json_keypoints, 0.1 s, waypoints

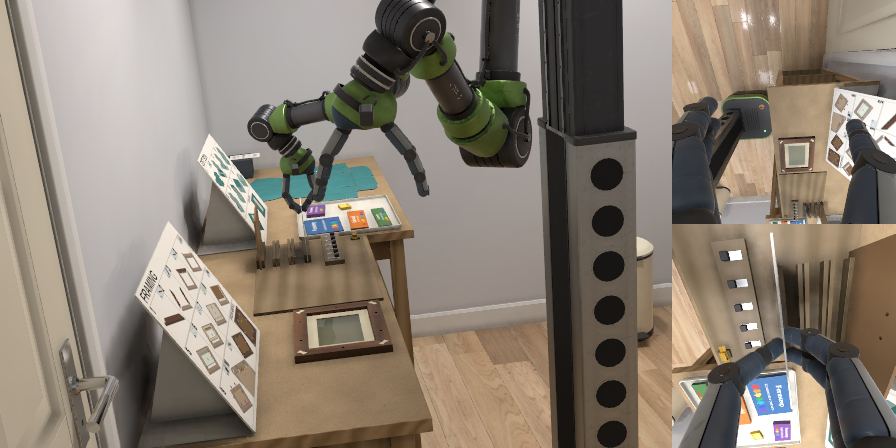R 469 -471 937, 3 0 -100, 100 0 3, 0, tips 0 -7 145, 12 7 146, -12 7 146. L 358 496 1207, 2 2 -100, 99 -14 2, 126, tips 0 75 145, 12 -74 147, -12 -74 147. Base. Camera 447 1669 1502, -3 -96 -28, -99 6 -11
{"right": {"points": [465.6, -471.2, 1057.3, 459.1, -470.8, 937.1, 479.1, -470.8, 937.6], "thumb": [0.0, -6.8, 145.0], "index": [11.5, 7.1, 146.4], "middle": [-11.5, 7.3, 146.3]}, "left": {"points": [356.0, 493.4, 1327.4, 430.7, 485.5, 1208.7, 286.1, 506.0, 1206.2], "thumb": [0.0, 75.2, 145.4], "index": [11.5, -74.1, 146.5], "middle": [-11.5, -74.1, 146.5]}, "base": [0.0, 0.0, 0.000]}

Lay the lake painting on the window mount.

{"right": {"points": [452.4, -471.9, 1072.4, 457.6, -471.7, 952.1, 477.5, -471.7, 954.7], "thumb": [0.0, 2.9, 140.3], "index": [11.5, -1.7, 142.6], "middle": [-11.5, -1.5, 142.4]}, "left": {"points": [355.9, 493.7, 1327.2, 430.7, 485.3, 1208.6, 286.2, 506.9, 1205.9]}, "base": [0.0, -0.2, 0.000]}
